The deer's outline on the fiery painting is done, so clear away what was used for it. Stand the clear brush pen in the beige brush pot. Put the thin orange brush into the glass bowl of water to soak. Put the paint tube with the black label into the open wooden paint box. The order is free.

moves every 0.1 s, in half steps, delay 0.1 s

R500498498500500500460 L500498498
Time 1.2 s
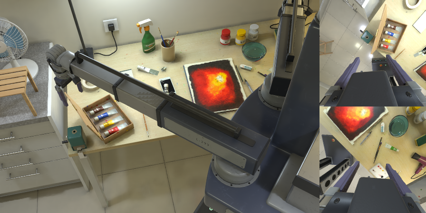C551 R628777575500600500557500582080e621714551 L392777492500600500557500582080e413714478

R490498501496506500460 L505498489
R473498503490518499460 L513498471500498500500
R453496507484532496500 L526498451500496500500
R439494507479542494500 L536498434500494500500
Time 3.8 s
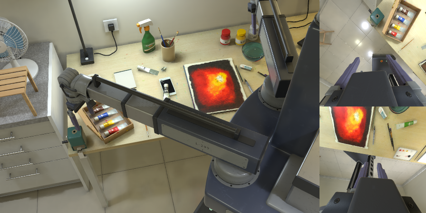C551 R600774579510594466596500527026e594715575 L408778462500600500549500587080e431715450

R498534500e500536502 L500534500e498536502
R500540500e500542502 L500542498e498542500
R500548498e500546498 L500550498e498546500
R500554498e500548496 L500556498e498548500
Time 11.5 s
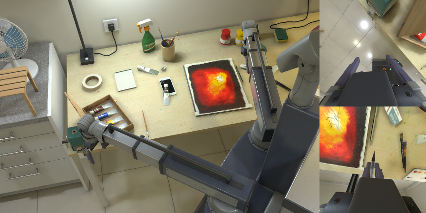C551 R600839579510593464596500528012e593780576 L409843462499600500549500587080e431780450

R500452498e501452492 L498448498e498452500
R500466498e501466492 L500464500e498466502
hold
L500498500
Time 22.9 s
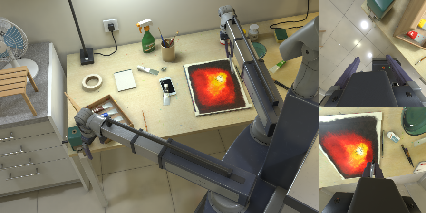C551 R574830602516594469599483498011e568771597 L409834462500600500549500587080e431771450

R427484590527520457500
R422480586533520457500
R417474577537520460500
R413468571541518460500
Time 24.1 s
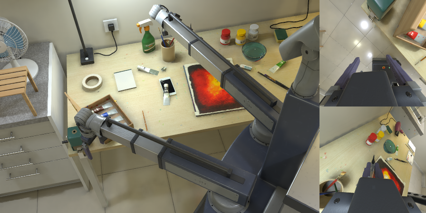C551 R522813640572566522560456433011e491771605 L408834462500600500549500587080e431771450

R393442500555502490500
R396440494553500494500
R404444491549498495500
R419452489540496499500
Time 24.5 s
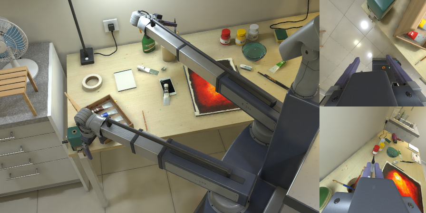C551 R500802640577548542556480420011e469771595 L408834462500600500549500587080e431771450

R437462489532496500500
R455472491522496500500
R477482493512498499500
hold
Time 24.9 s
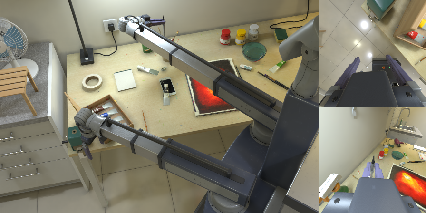C551 R487795638576537553558499418011e457771588 L408834462500600500549500587080e431771450

hold
hold
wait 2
R504498500
hold
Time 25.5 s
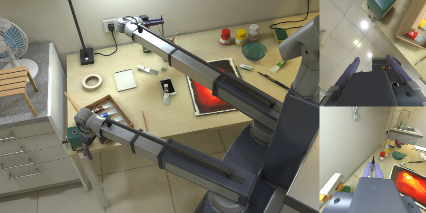C551 R486794638576536554558500419011e456771587 L408834462500600500549500587080e431771450

hold
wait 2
R502502498e500506500 L500504498e500506500
R502514498e500518500 L500516498e500518500
R502530498e500532500 L500530498e500532500
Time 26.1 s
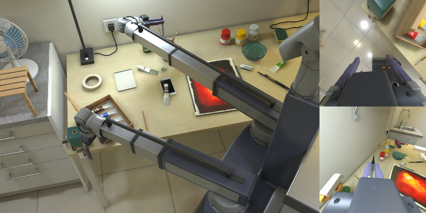C551 R486794638576536554558500419011e457771587 L408834462500600500549500587080e431771450

R500544498e500542502 L502544500e500542500
R500554498e500548502 L502554500e500548500
R500560500e502550502 L502562500e500550500
R502558500e502550502 L500562498e500550500
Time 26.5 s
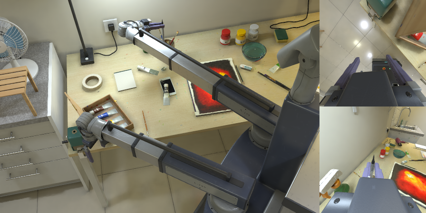C551 R486802638576536554558500419011e457779587 L408842462500600500549500587080e431779450

R502552500e500548502 L500560498e500548500
R502552498e500550500 L500562498e500550500
R500550498e498548500 L502558498e500548500
R500552498e500550500 L502560498e500550500
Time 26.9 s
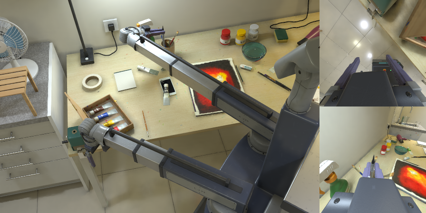C551 R486813638576537554558500419011e457789587 L408852462500600500549500587080e431789450

R500552498e500550500 L502560500e500550500
R502552498e500550500 L500560500e500550500
R502550498e500550500 L500560500e500550500
R500552500e500548502 L500560498e500548500
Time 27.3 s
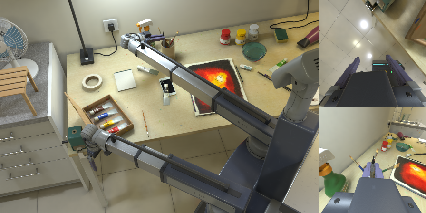C551 R486823638576537554558500419011e457799587 L408862462500600500549500587080e431799450

R500548500e498550502 L502558498e500550500
R500540498e498550500 L502548498e500550500
R502526498e498538498 L500534500e500538500
R502512498 L500516500
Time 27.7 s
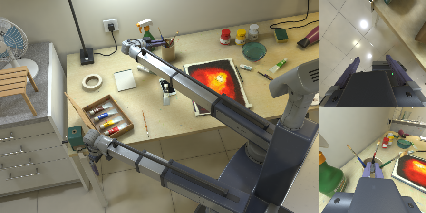C551 R486832638576536554558500419011e457809587 L409872462500600500549500587080e431809450

hold
hold
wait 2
R500496498500500500508
hold
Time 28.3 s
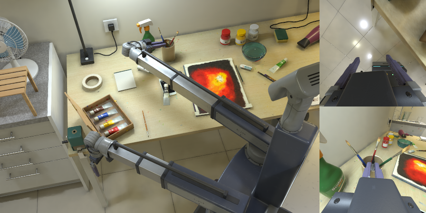C551 R486834638576536554558500419011e457811587 L408874462500600500549500587080e431811450

hold
hold
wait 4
R502494500 L500492498
R502482500e500484502 L500482498e500484500
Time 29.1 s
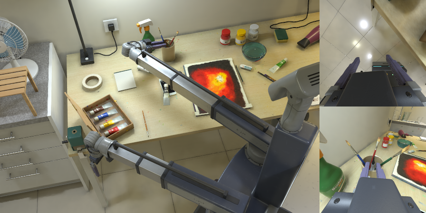C551 R486834638576535554558500419019e457811587 L408874462500600500549500587080e431811450

R502466500e500468502 L502466500e500468500
R500450498e498458500 L502450500e500458500
R500438498e496450500 L502438500e500450500
R500434498e496450498 L500434498e500450500
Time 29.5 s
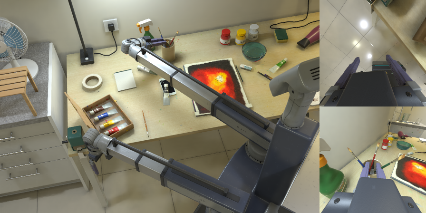C551 R486827638576535554558500419019e457806587 L408868462500600500549500587080e431806450

R502438498e498450500 L500436498e500450500
R502442498e498452500 L500436498e500452500
R502442498e500452500 L502436500e500452500
R500442500e498452502 L502436500e500452500
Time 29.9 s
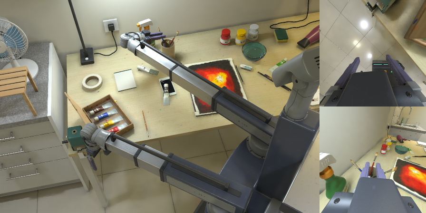C551 R486817638577534555558500419019e456796587 L408858462500600500549500587080e431796450

R500448500e500452502 L502440500e500452500
R500462500e502456502 L500454498e500456500
R502478498e502474502 L500472498e500474500
R502492498
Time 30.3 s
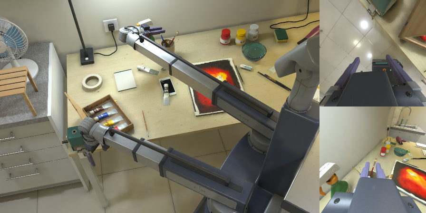C551 R486808638576536554558500419019e456786587 L408848462500600500549500587080e431786450

hold
hold
hold
R490512483492494503533
R478530465481486506500
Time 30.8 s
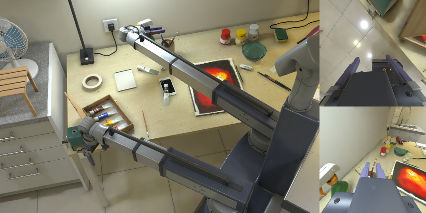C551 R486808638576536554558500419019e457785587 L408848462500600500549500587080e431785450

R464550442469478509500
R458562427460472512500
R458572413454466513500
R462578405450462516500
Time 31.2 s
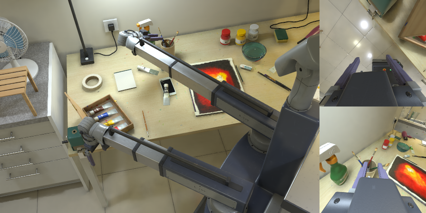C551 R480817629567549556568489428034e457785577 L408848462500600500549500587080e431785450

R475580399448460518500
R484578395447458520500
R496574391449458524500
R511566388453460527500
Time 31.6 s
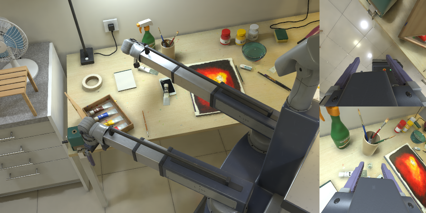C551 R474832609545574549586477455052e465785562 L408848462500600500549500587080e431785450

R527556388456462529500
R541546390458464530500
R547532403467468528500
R547522419473476527500
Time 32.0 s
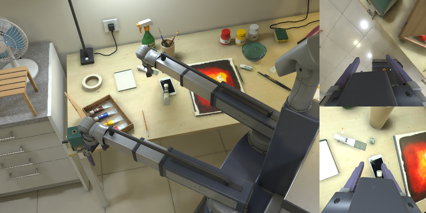C551 R478844588519593533598485486052e485785551 L408848462500600500549500587080e431785450

R539512438481482522500
R531506457488490515500
R517502476493494507500
hold
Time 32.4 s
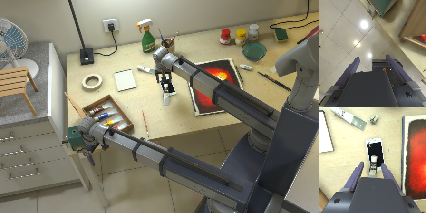C551 R486847575501598521600499501052e503785544 L408848462500600500549500587080e431785450

hold
hold
R502498500
R502500500 L500500500
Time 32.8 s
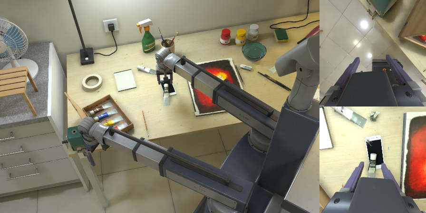C551 R487847574500598519600500502052e505785544 L408848462500600500549500587080e431785450

R502508500e500512500 L500508500e500512500
R500524500e500526498 L500524500e500526500
R500540500e500540500 L502540498e500540500
R500544500e500548498 L502546498e500548500
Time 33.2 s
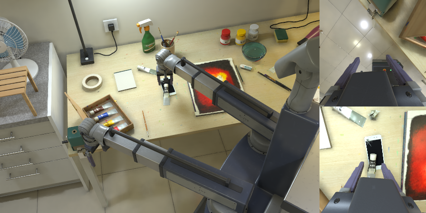C551 R487850574500598519600500501052e505787544 L408851462500600500549500587080e431787450

R502536498e500538498 L500536500e500538500
R502518498e500520498 L500518500e500520500
hold
hold
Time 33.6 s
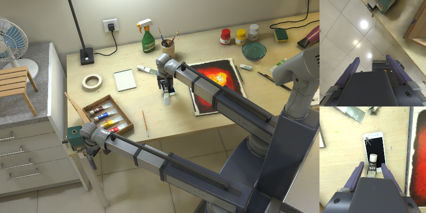C551 R487856574500598519600500501052e505795544 L408858462500600500549500587080e431795450

hold
R500498500
hold
R500502500 L500502500
R500512500e500514498 L500512500e500514500
R500524500e500526498 L500524500e500526500
R500528500e500530498 L500528498e500530500
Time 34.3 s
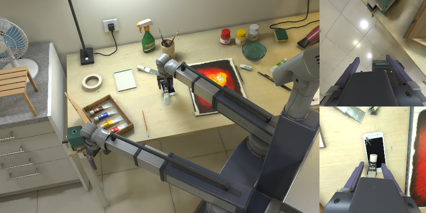C551 R487857574500598519600500501052e505796544 L408858462500600500549500587080e431796450

R502520498e502522498 L500520498e500522500
R502506498
L502498500
R500496500
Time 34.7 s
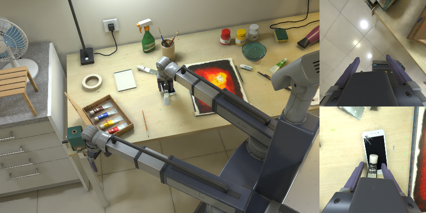C551 R487862574500598519600500501052e505800544 L408863462500600500549500587080e431800450

hold
hold
R500498500500500500473
hold
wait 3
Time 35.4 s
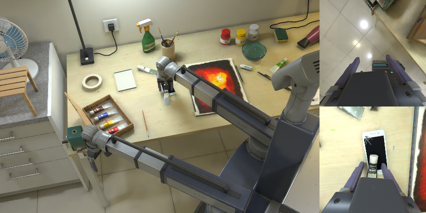C551 R487861574500598519600500501052e505800544 L408863462500600500549500587080e431800450

hold
hold
R500498498500500500495
hold
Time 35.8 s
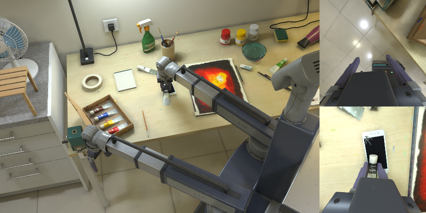C551 R487861574500598519600500501027e505800544 L408863462500600500549500587080e431800450

hold
R502498500
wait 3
R500496500 L500496500
R500486500e500488498 L500486500e500488500
R500470500e500472498 L500470500e500472500
R500452498e500458496 L500452498e500458500
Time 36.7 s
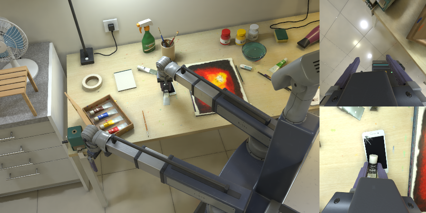C551 R487861574500598519600500501027e505799544 L408862462500600500549500587080e431799450

R500438498e503452494 L502438498e500452500
R502434498e503450492 L502434498e500450500
R502436500e503450494 L500436500e500450500
R500436500e500450498 L500436500e500450500
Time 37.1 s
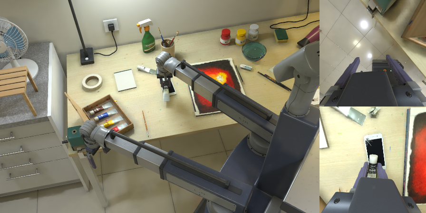C551 R487852574500598520600500501027e505790543 L409853462500600500549500587080e431790450

R500442500e500452502 L500442500e500452500
R500454500e500456504 L502454500e500456500
Re502474504 L500472500
hold
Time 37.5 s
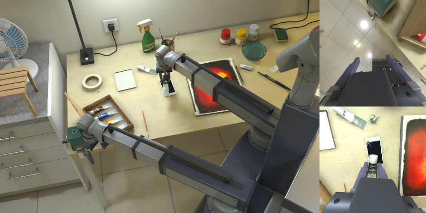C551 R487842574500598520600500501027e505780544 L408843462500600500549500587080e431780450

L500500498
hold
hold
hold
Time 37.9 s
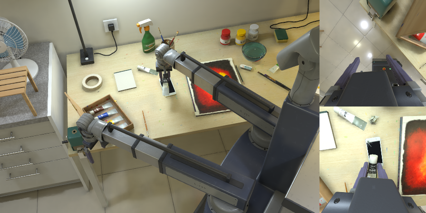C551 R487841574500598519600500501027e505779544 L408842462500600500549500587080e431779450

R483498488500508502500
R463498474498516504500
R440498461496524504500
R425500453493530505500
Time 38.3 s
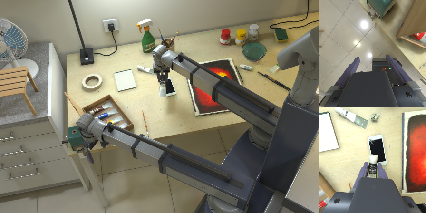C551 R482841571500598519600501495027e502779543 L408842462500600500549500587080e431779450

R413500448493536505500
R408500443493538505500
R408498443494540503500
R408498443494540503500
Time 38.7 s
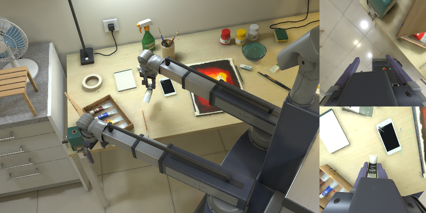C551 R465842561501599515596503471027e487779537 L408842462500600500549500587080e431779450

R406498443494540503500
R406498441494540503500
R408498441496542502500
R408498443496542500500
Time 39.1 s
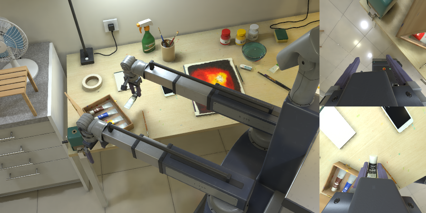C551 R447842549503599510584503446027e469779531 L408842462500600500549500587080e431779450

R408498445496542500500
R410498445496542500500
R417498448498538500500
R427496453498534500500
